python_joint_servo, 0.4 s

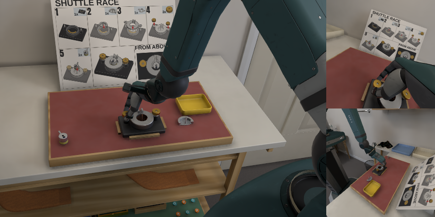R joints -1 49 116 -28 35, 613 38 78, 18 35 -92, 89 -45 1, 13, tips 15 25 125, 16 62 126, 6 43 74. Torso joints 716. Base. Camera -46 398 689, 63 -47 -62, -53 -84 9
arm.servo_j([-0.010, 0.851, 2.027, -0.487, 0.614])
arm.gripper.move(0.013)
arm.move_thumb(0.015, 0.025, 0.125)
arm.move_index(0.016, 0.062, 0.126)
arm.move_middle(0.006, 0.043, 0.074)
torso.move(0.716)
base.move(0.000, 0.000, 0.000)

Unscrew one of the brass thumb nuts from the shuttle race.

arm.servo_j([-0.010, 0.850, 2.028, -0.487, 0.614])
arm.gripper.move(0.000)
arm.move_thumb(0.018, 0.058, 0.112)
arm.move_index(0.022, 0.030, 0.110)
arm.move_middle(0.006, 0.043, 0.071)
